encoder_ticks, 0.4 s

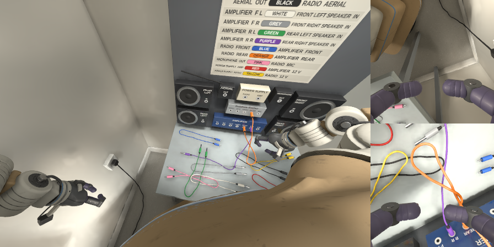R joints 67 110 -110 132 -33 -25 69, 188 -491 170, 31 -3 -95, 85 46 27, 24, tips 0 -21 130, 0 20 130. L joints 71 44 -88 122 -76 -21 15, 317 217 175, 11 -17 -98, 84 54 0, 21, tips 0 19 130, 0 -19 131. Torso joints 588. Base. Head -26 50. Camera 82 -34 713, 57 -28 -77, -43 -90 0
2815,3301,795,3549,1676,1768,2833,24,0,-21,130,0,20,130,2856,2553,1052,3433,1186,1807,2220,21,0,19,130,0,-19,131,588,0,0,2048,1755,2622

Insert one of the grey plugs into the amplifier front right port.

2748,2919,779,3599,1402,1491,3516,24,0,-21,130,0,20,130,2856,2554,1052,3435,1186,1806,2221,21,0,19,130,0,-19,131,588,0,0,2048,1756,2621
